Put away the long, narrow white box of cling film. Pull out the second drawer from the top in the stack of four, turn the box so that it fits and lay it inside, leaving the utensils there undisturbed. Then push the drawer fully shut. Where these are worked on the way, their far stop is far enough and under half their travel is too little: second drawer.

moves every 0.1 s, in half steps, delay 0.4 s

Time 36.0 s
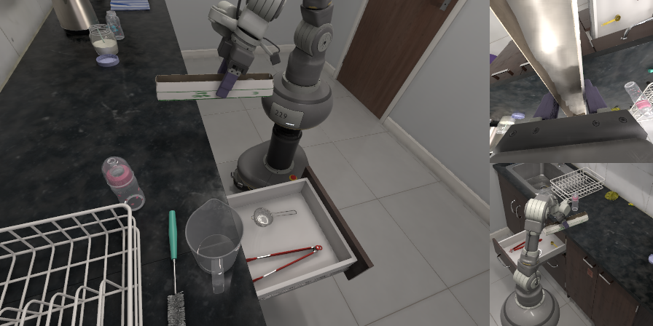C549 R490588387458590492520500402048e546494458

R587516436
R585518434498494500500
R583520434498494500500e494522447
R579524432500494500500
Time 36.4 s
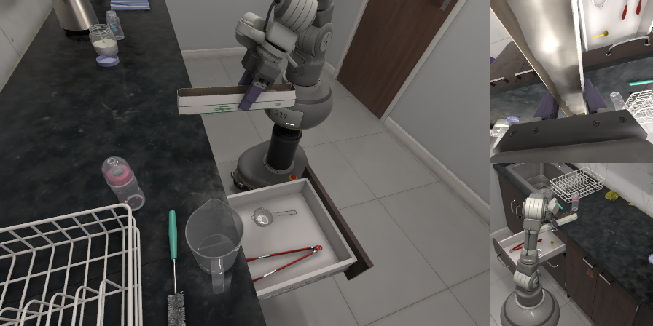C549 R505590377458590490523500403048e548495453

R577526431500494500500
R575530429
R573532429498494500500
R569536429
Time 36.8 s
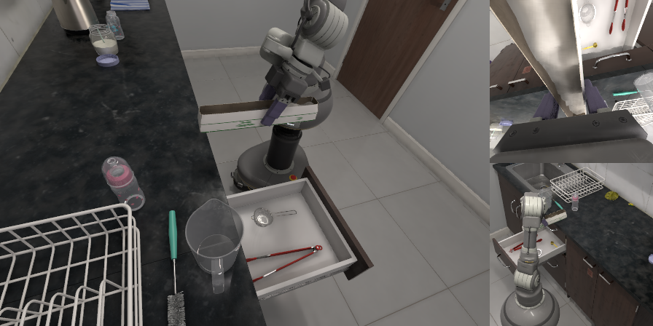C549 R519593366459591489526500403048e548498446

R565542431
R561550430498496500500
R555556432
R549562435
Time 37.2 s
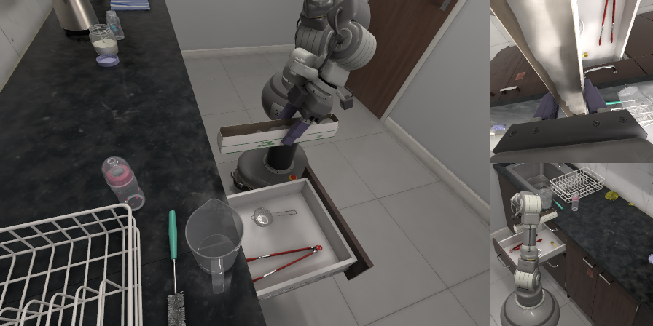C549 R531598355459591488528500404048e548503435

R540568441e509564430
R534572448
R525576456
R519574465
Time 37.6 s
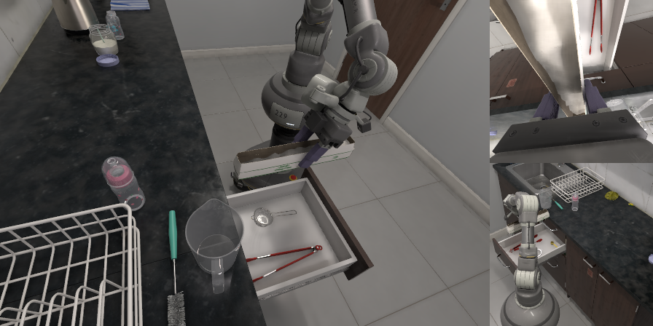C549 R542607342460591487530500405048e550513420

R512572473
R505566482500500500500
R503558488
R501548492
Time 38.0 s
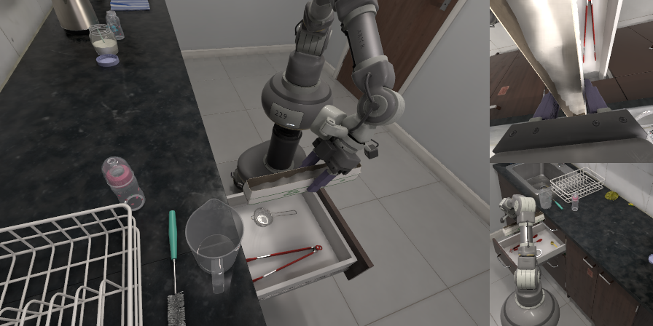C549 R547618334460591487531500405048e551521412

R498540496
R498528498
R500518500
R500508500
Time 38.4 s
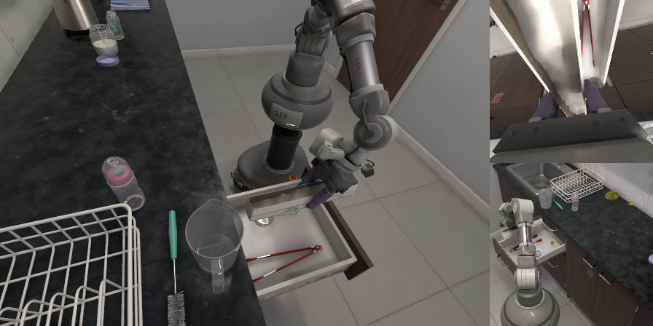C549 R549630330460591487531500405048e553530404

hold
hold
hold
hold
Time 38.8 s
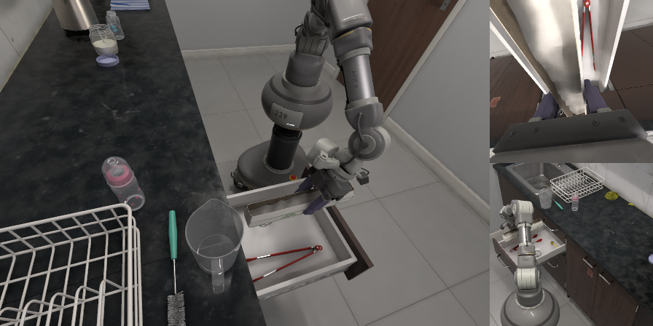C549 R548635330460591487531500405048e553532403

hold
R500498502
hold
R500498502
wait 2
R500500502
R500504502
R500510500
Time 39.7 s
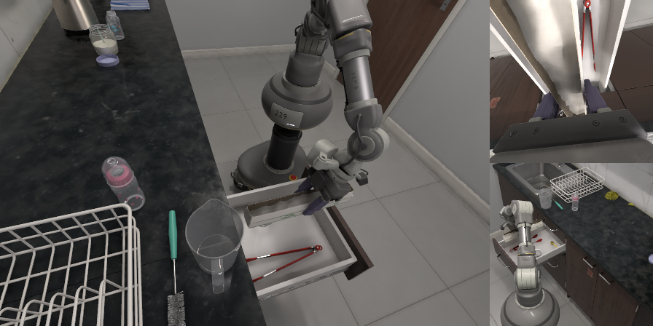C549 R548636330460591487531500405048e553532403

R502516500
R502524500e495514490
R502530500
R498536500
R498542500
R496546500
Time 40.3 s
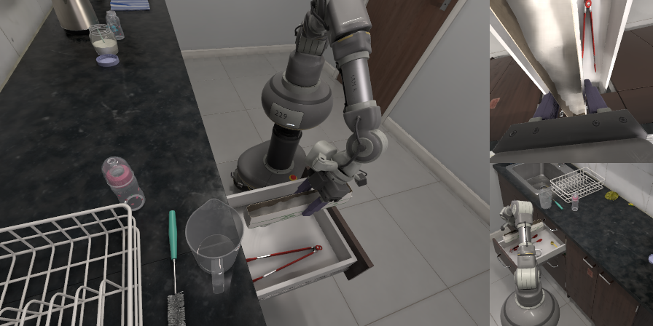C549 R548637330460591487531500405048e553533402

R496550500
R494554498
R490554497
R488556497
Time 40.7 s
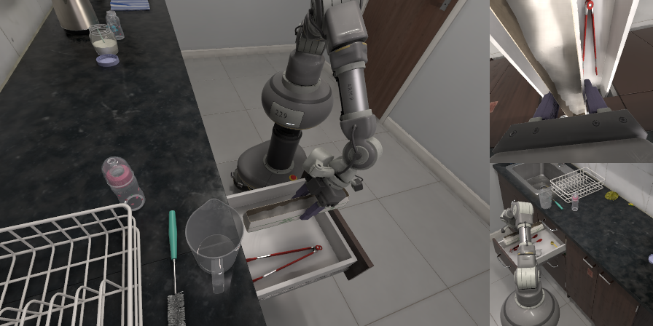C549 R548643330460591487531500405048e553537400

R486556497
R484556495
R482554495e491546485
R482554493
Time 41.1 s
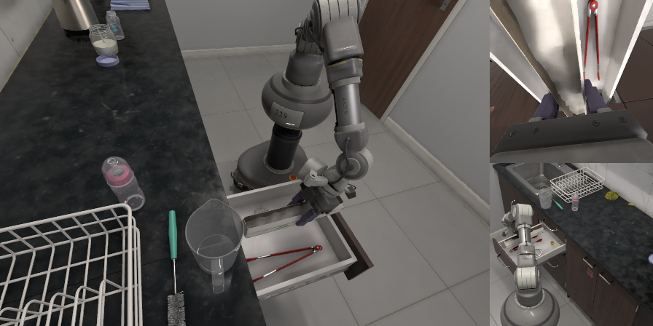C549 R547653329460591487531500405048e553544396

R484554495
R484556495
R488554495
R490556495
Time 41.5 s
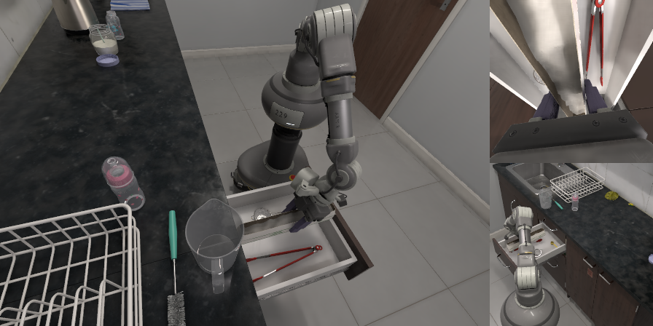C549 R545662328460591487531500405048e553549394

R494554498
R496552500
R498548500
R500544500
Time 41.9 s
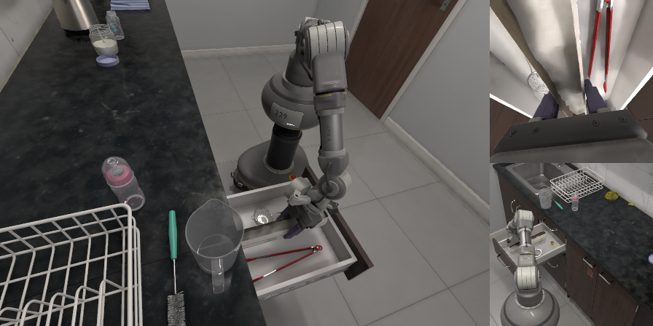C549 R542671327460591487531500405048e552557392

R498536500
R500530502
R500524502
R500518500
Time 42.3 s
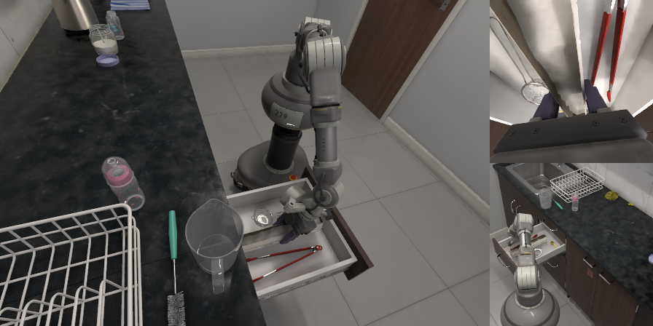C549 R541681327460591487531500405048e553566390

R500512500
hold
hold
hold
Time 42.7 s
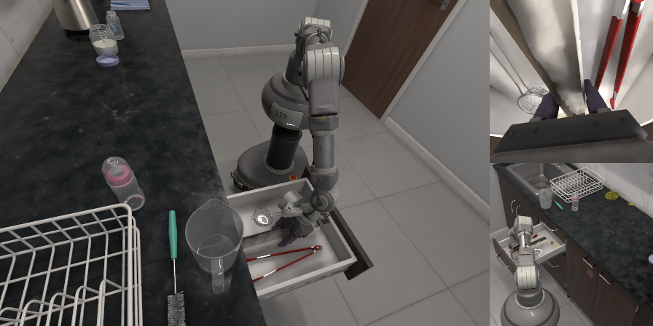C549 R541687327460591487531500405048e554570389

hold
R500500500
hold
R500500500
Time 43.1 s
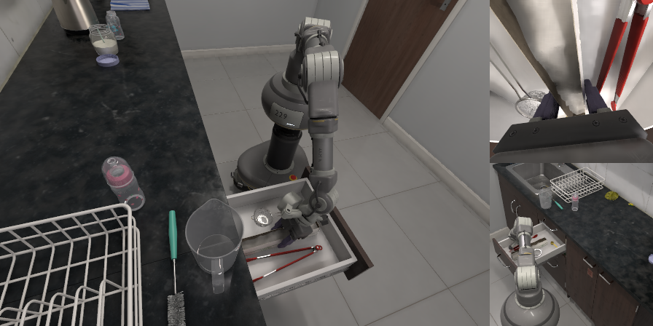C549 R541688327460591487531500405048e554571389

R500500500500500500515
R500500500500500500510
hold
hold
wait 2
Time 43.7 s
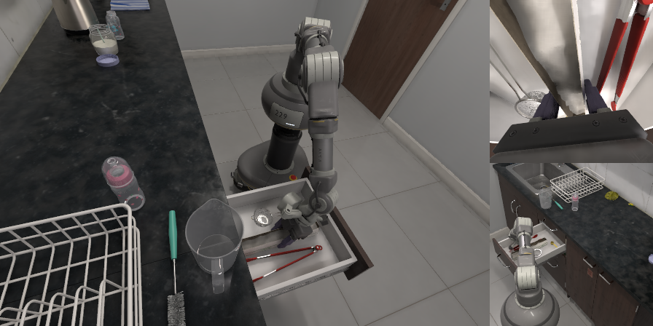C549 R541688327460591487531500405048e554571389

hold
R500496502
R500492502e492494501
R500482502
R502474500
R502462500
R504454500
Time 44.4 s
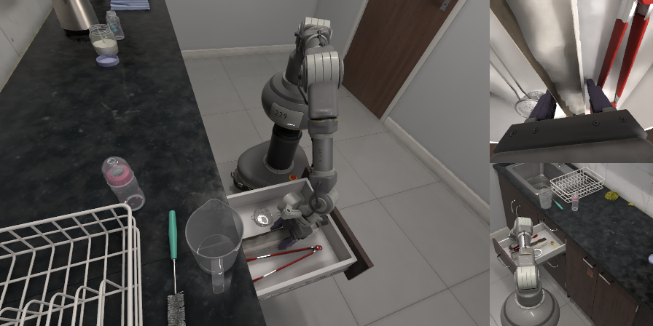C549 R541688327460591487531500405058e554571389

R504444502
R508438503
R510432503
R516428505
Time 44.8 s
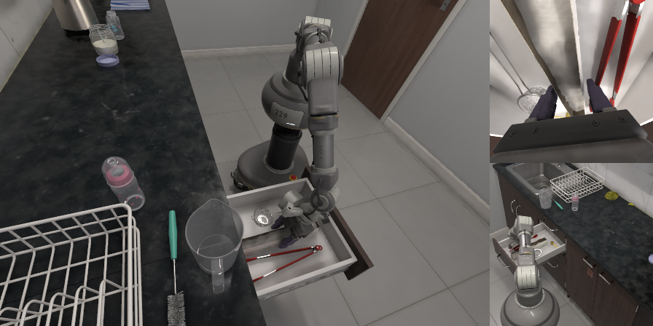C549 R541685327460591487531500405058e553568389

R522428508e501444516
R525428510500500502497
R531430512500500506507
R535432513497500510505
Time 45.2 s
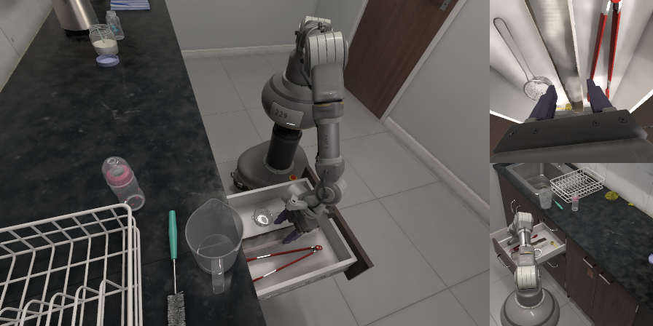C549 R542675327460591487531500405058e553560391

R543436515497500514505
R547442517495500516500
R553448518495500518500
R557452518495500518500
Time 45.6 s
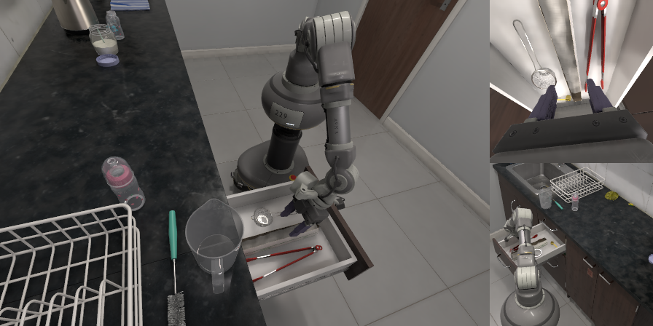C549 R546664329459590486531499405054e554550394

R559458520495500520495e558476508
R561462522494500522500
R565470523494500522495
R567476523494500524500
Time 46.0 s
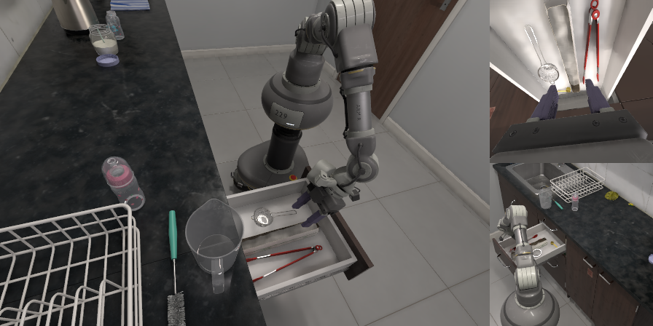C549 R553654331452586484531499405049e562542396

R566482525492502524495
R568486525492502524500
R568492525492500524495
R568500525492500524500
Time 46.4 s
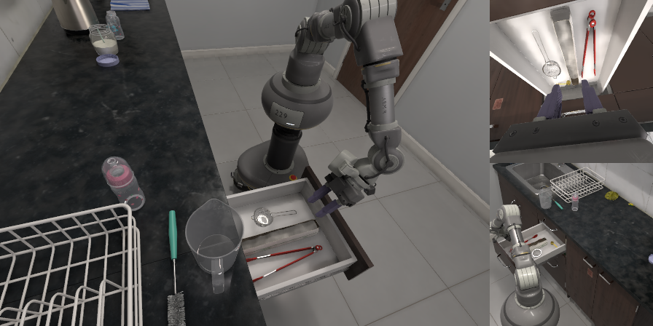C549 R565647335441578480531500405039e575538398

R568508525492500524495
R566516527492500524500
R564522525492500524495
R562530525494500522500
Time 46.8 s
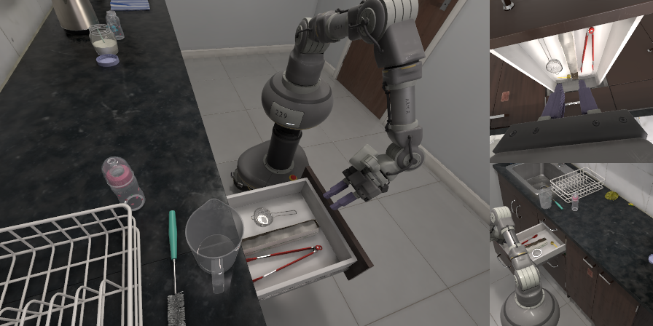C549 R574645338433570478531500405029e584540398

R557538522495500520495
R551546520495500520500
R543554517495500518496e552580500
R533560514495500518500
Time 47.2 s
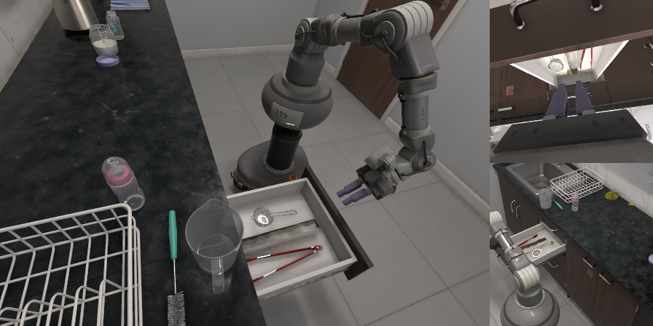C549 R586648343423559475531500405019e600548399

R519562511495500514497
R510562507495498512500
R498560502495498508497
R492554499498498506500
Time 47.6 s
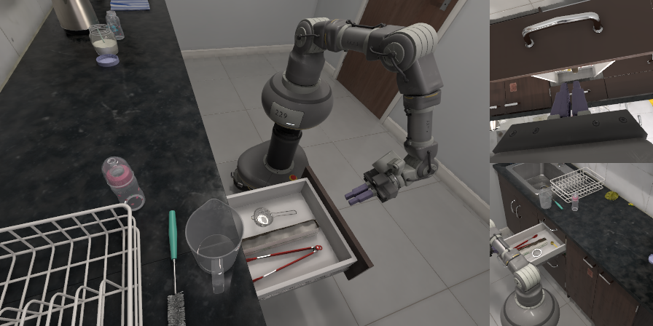C549 R594654346418550474531500405010e607557399

R486546497
R486538495
R488528497500500500500
R492518497
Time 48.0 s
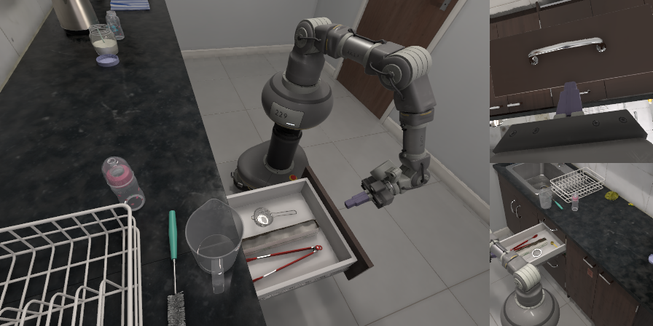C549 R596664347414543472531500405000e613570399

hold
hold
hold
hold
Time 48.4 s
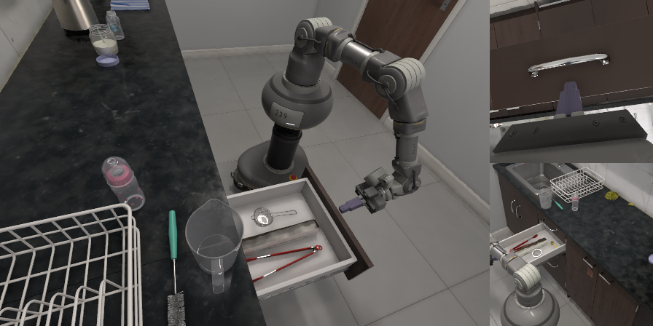C549 R594672346414542472531500405000e613577399

R498500500
R496500498
R490500497
R486498497
R480498495
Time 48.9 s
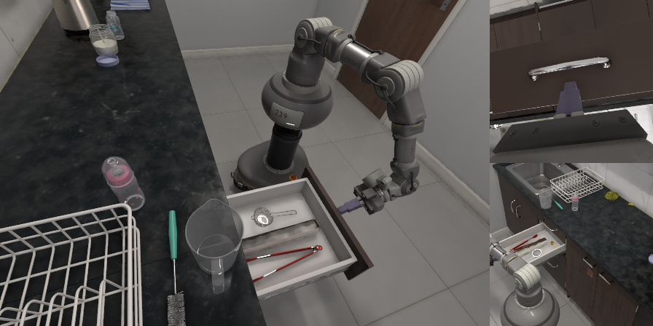C549 R594672346414542472531500405000e613578399

R476498492
R471500492
R467500490e477496488
R457500487
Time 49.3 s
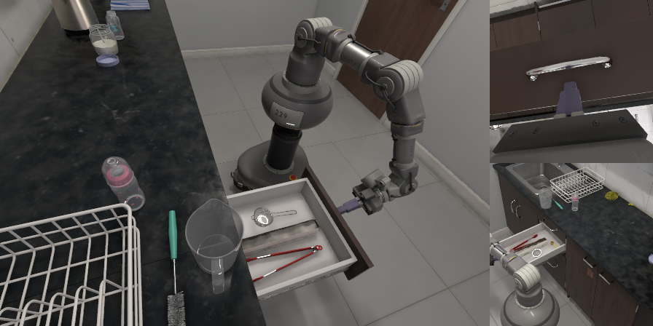C549 R592673346414542472531500405000e612578398

R451500486
R449500484
R447500484
R443500484
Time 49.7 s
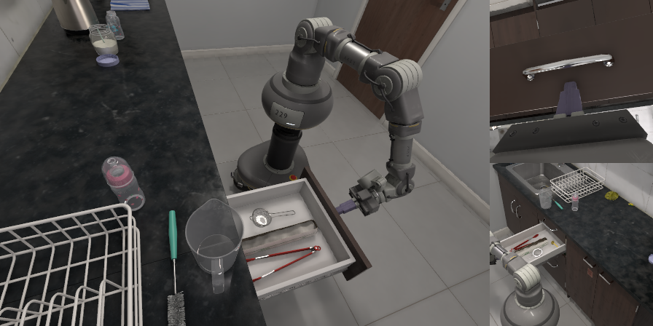C549 R587672344414542472531500405000e609576397

R439500482
R439500482
R437500481
R437500481
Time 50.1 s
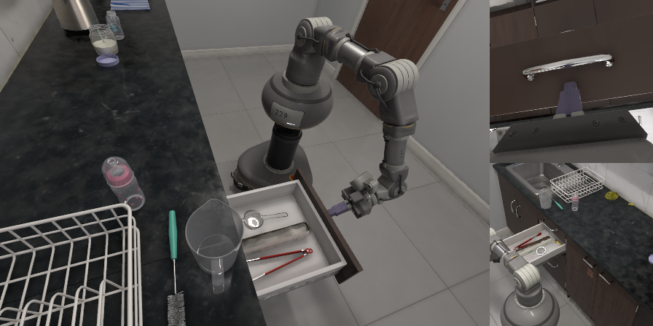C549 R580672342414542472531500405000e606576395

R435500481
R435500481
R437500481
R435500481
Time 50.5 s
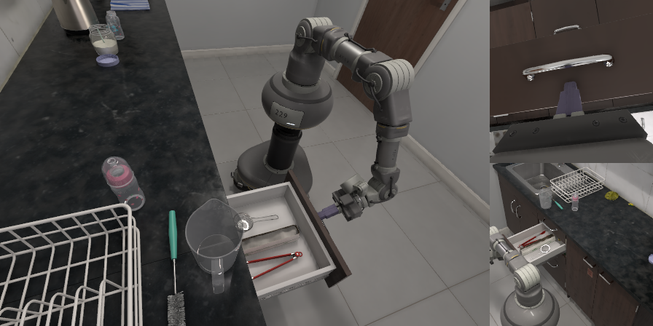C549 R570673339414542471531500405000e601575393

R435500481
R435500481
R435500481
R435500481e459504489
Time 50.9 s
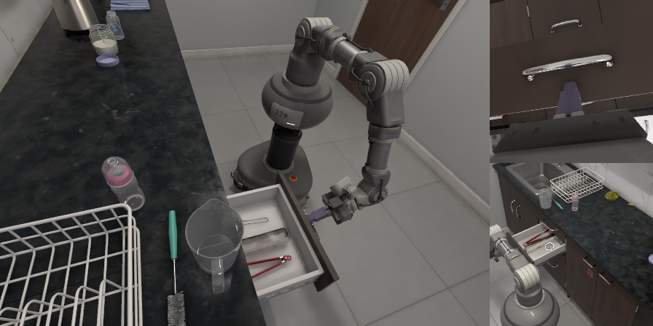C549 R562673336414542472531500405000e597574392

R435500481
R435500481
R435500481
R435500481
